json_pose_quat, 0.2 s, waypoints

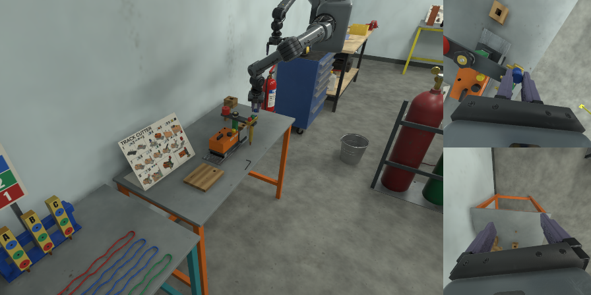R 362 -300 424, 0 0 -100, -100 0 0, 94. L 354 349 263, 3 -18 -98, -100 -7 -1, 22. Base. Camera 48 1927 1079, 26 -78 -57, -95 -31 -1
{"right": {"position": [0.362, -0.300, 0.424], "rotation": [0.001, -0.706, 0.708, -0.001], "gripper": 0.094}, "left": {"position": [0.354, 0.349, 0.263], "rotation": [0.058, 0.728, -0.680, 0.072], "gripper": 0.022}, "base": [0.000, 0.000, 0.000]}

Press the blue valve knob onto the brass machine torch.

{"right": {"position": [0.361, -0.300, 0.424], "rotation": [0.002, -0.705, 0.709, 0.001]}, "left": {"position": [0.354, 0.349, 0.254], "rotation": [0.057, 0.728, -0.679, 0.073], "gripper": 0.000}}
